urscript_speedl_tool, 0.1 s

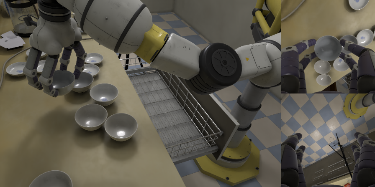R 618 317 1734, 0 100 0, -24 0 -97, 202, tips 29 -117 235, 29 116 235, -29 116 235, -29 -116 235. L -258 475 601, -15 99 5, 41 2 91, 91, tips 30 58 234, 29 -59 234, -29 -57 234, -29 56 234. Camera 1492, 5 66 75, 100 -7 0

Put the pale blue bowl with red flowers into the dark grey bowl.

speedl(in_tool([0.000, 0.000, 0.000, 0.00, 0.00, 0.00]), a=5) # right
rq_move(0) # right
set_thumb([0.000, 0.000, 0.000]) # right
set_index([0.000, 0.000, 0.000]) # right
set_middle([0.000, 0.000, 0.000]) # right
set_ring([0.000, 0.000, 0.000]) # right
speedl(in_tool([0.018, 0.169, 0.003, -0.12, -0.02, 0.66]), a=5) # left
rq_move(158) # left
set_thumb([0.000, 0.000, 0.000]) # left
set_index([0.000, 0.000, 0.000]) # left
set_middle([0.000, 0.000, 0.000]) # left
set_ring([0.000, 0.000, 0.000]) # left
